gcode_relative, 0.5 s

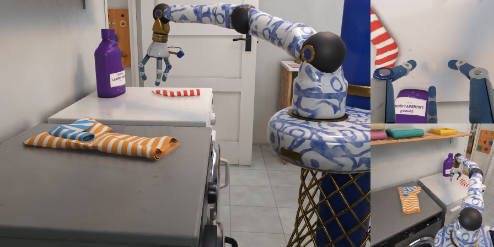R 150 -662 947, 6 -15 -99, 99 11 5, 73, tips 0 -45 147, 39 22 147, -39 22 147. Camera 963 535 1181, -60 -75 -28, -78 63 -1

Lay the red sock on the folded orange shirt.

G91 G1 X-85.8 Y-57.3 Z-18.8 A-6.0 B-6.9 C-13.0 S73.8
